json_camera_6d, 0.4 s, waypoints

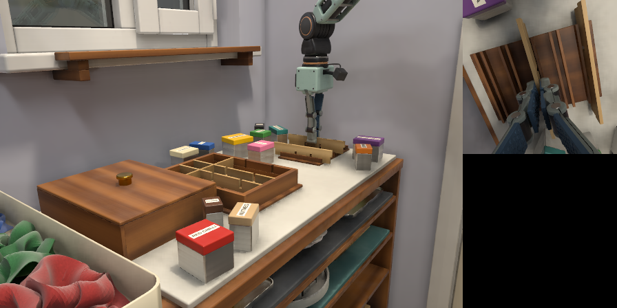R 221 -50 1024, 3 96 28, -64 23 -73, 4. Camera 1080, -3 -96 -27
{"arm": {"position": [0.221, -0.050, 1.024], "rotation": [0.767, 0.154, -0.622, -0.641, 0.230, -0.733], "gripper": 0.004}}

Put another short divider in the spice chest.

{"arm": {"position": [0.186, -0.092, 0.976], "rotation": [0.855, 0.118, -0.505, -0.517, 0.252, -0.818], "gripper": 0.000}}
